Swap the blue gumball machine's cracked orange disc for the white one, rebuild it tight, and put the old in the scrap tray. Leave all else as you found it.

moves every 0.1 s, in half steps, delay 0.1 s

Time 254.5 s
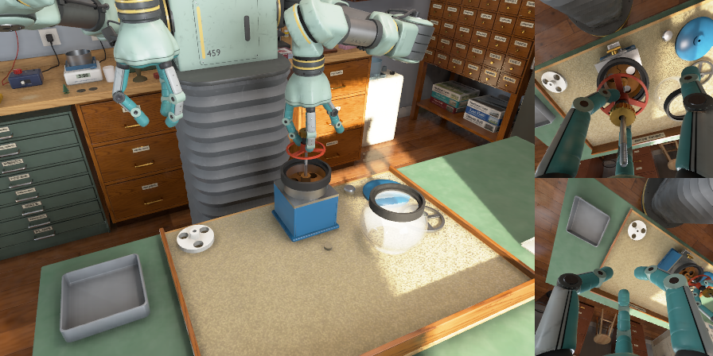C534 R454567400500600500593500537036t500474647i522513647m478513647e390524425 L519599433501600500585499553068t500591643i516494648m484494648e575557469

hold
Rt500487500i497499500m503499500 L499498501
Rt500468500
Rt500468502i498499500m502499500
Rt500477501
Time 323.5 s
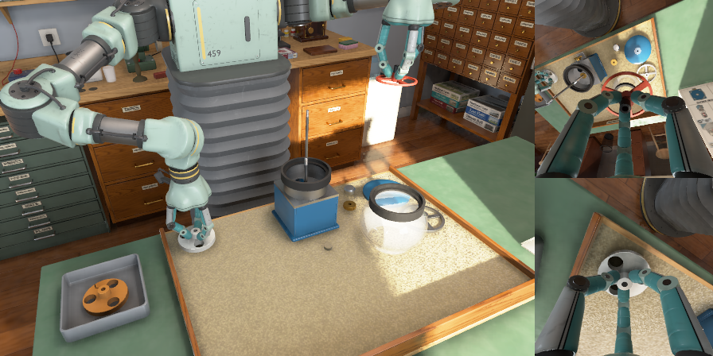C534 R455647418500600500593500538016t500485645i514509646m486508645e387572425 L566568448492600495584509553016t500520646i512495649m487494648e604536506

R500456503
R500444503
R500442503
R500448503
R500464503500502500500
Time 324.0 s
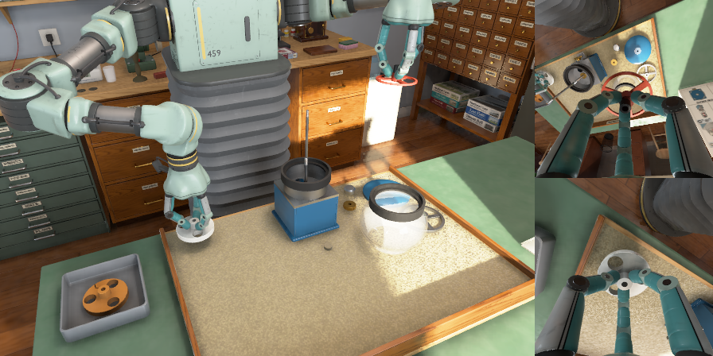C534 R455639419500600500593500538016t500485645i514508646m486508645e386568425 L566568448492600495584509553016t500520646i512495649m487494648e604536506

hold
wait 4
R499498501
R497498500
Ri487491492m514493492
Lt499493497i480506489m521508488
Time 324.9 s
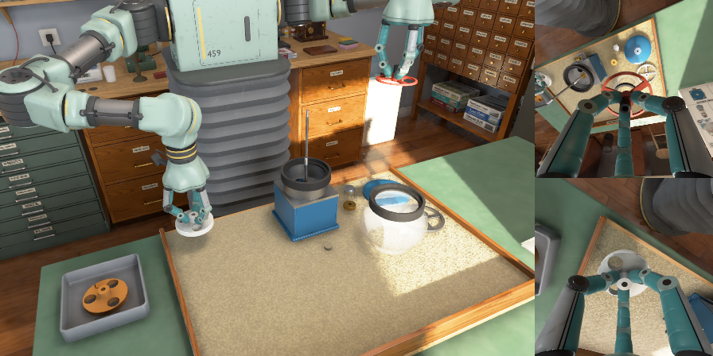C534 R455636419500600500593500537016t500485645i514508646m486508645e386566424 L566568448492600495584509553016t500520646i512495649m487494648e604536506

hold
hold
R499484501
R497464503
R497434500
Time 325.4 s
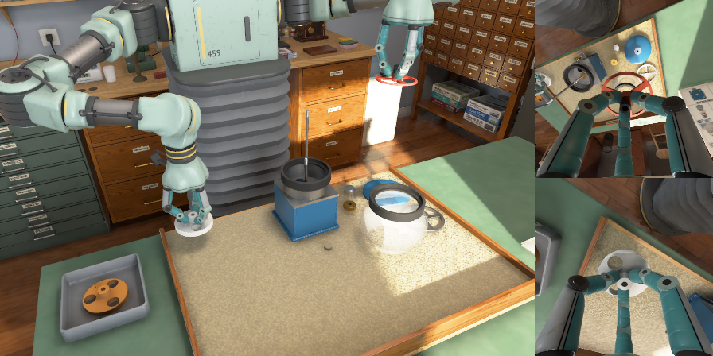C534 R455635418500600500593500537016t500485645i514508646m486508645e386566424 L566568448492600495584509553016t500520646i512495649m487494648e604536506

R497406500
R500380500e496424493
R501362501
R503354503
R506350506
